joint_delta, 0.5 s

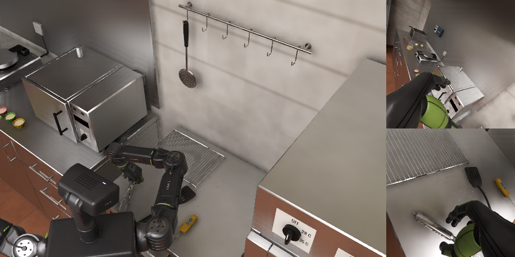R joints 92 19 -99 84 -95 99 -8, 516 -94 66, 18 29 -94, -25 -91 -33, 39, tips 15 20 124, 24 73 125, 6 74 125, -10 40 67, -21 39 60. L joints 119 60 -44 85 89 -92 85, 437 318 622, 45 -79 -42, -87 -49 1, 96, tips 15 12 123, 21 -106 124, 4 -106 125, -13 -107 122, -28 -104 102. Torso joints 458. Camera -743 -270 1561, 72 -7 -69, -12 -99 -2

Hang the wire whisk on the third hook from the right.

R472492486492478474507499t500500500m500500500l500500500
